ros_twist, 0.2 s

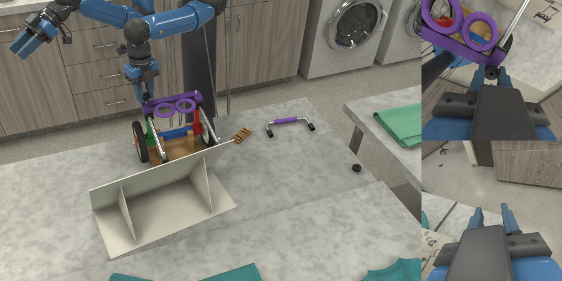R 412 -581 415, 61 -67 -42, -74 -67 0, 40. L 483 -215 273, 1 0 -100, 52 -85 0, 29. Base. Camera 1556 -111 1062, -73 7 -68, 10 100 0

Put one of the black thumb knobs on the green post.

right_twist: {linear: {x: 0.000, y: 0.000, z: 0.000}, angular: {x: 0.00, y: 0.00, z: 0.00}}
right_gripper: {position: 0.040}
left_twist: {linear: {x: 0.004, y: -0.001, z: -0.006}, angular: {x: 0.00, y: 0.00, z: 0.00}}
left_gripper: {position: 0.018}
cmd_vel: {linear: {x: 0.000, y: 0.000}, angular: {z: 0.00}}
